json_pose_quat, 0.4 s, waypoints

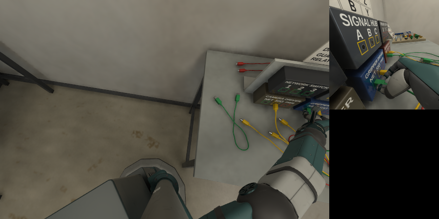R 18 851 49, -54 54 -64, 71 70 -2, 3, tips 16 35 123, 16 60 124, 7 45 63. Base. Head 149 69. Camera -108 202 674, -31 19 -93, 51 86 0
{"arm": {"position": [0.018, 0.851, 0.049], "rotation": [0.393, -0.354, -0.834, -0.156], "gripper": 0.003, "thumb": [0.016, 0.035, 0.123], "index": [0.016, 0.060, 0.124], "middle": [0.007, 0.045, 0.063]}, "base": [0.000, 0.000, 0.000], "head": [2.602, 1.200]}

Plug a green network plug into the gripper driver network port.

{"arm": {"rotation": [0.393, -0.355, -0.834, -0.156], "gripper": 0.010, "thumb": [0.016, 0.031, 0.123], "index": [0.016, 0.065, 0.124]}}
